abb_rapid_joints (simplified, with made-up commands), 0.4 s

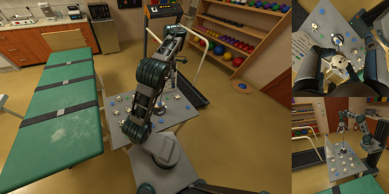R joints -41 93 21 67 -38 97 -105, 438 -178 419, -9 0 -100, -1 100 0, 46, tips 0 -32 157, 97 0 156, 0 33 157, -97 0 156. Torso joints 589. Base. Head -22 52. Camera 10 135 855, 58 -23 -78, -37 -93 0
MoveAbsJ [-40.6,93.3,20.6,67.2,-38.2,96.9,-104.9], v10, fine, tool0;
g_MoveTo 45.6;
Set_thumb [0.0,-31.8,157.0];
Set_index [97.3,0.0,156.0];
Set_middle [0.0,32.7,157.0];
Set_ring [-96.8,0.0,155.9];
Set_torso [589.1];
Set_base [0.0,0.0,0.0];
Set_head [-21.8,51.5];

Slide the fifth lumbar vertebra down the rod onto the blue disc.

MoveAbsJ [-42.6,95.5,22.4,65.9,-40.4,96.5,-102.8], v30, fine, tool0;
g_MoveTo 30.5;
Set_thumb [0.0,-20.7,152.6];
Set_index [97.6,0.0,156.1];
Set_middle [0.0,14.2,150.0];
Set_ring [-96.9,0.0,155.9];
